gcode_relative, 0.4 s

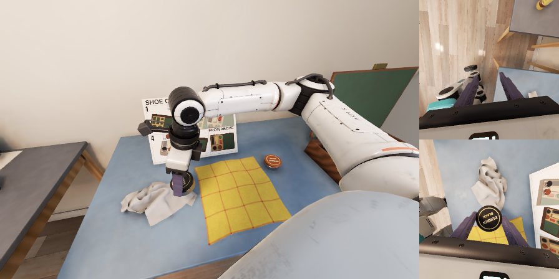R 405 -106 140, 10 13 -99, 79 -61 -1, 73. L 302 314 183, 0 -1 -100, 100 -9 0, 61. Base. Head -32 40. Camera 142 -45 521, 65 -41 -64, -53 -85 0

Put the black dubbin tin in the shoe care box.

T1 G91 G1 X-23.4 Y-102.0 Z10.0 A-2.6 B1.8 C-7.1 S59.5
